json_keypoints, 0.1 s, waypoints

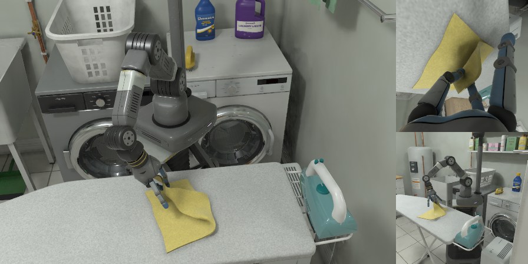R 249 -298 951, 26 32 -91, 57 71 41, 0, tips 0 -1 124, 85 0 118, 0 13 129, -77 0 122. Camera 891 -880 1816, -51 61 -61, 78 63 -3
{"arm": {"points": [218.0, -336.6, 1059.8, 243.3, -305.2, 946.3, 254.9, -290.6, 954.8], "thumb": [0.0, -1.1, 124.0], "index": [84.6, 0.0, 117.8], "middle": [0.0, 12.7, 129.2], "ring": [-76.8, 0.0, 121.7]}}

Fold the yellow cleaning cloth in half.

{"arm": {"points": [208.3, -355.1, 1025.2, 234.4, -322.4, 912.3, 245.8, -308.4, 920.8], "thumb": [0.0, 15.9, 112.8], "index": [84.8, 0.0, 117.9], "middle": [0.0, -21.1, 108.7], "ring": [-76.5, 0.0, 121.8]}}
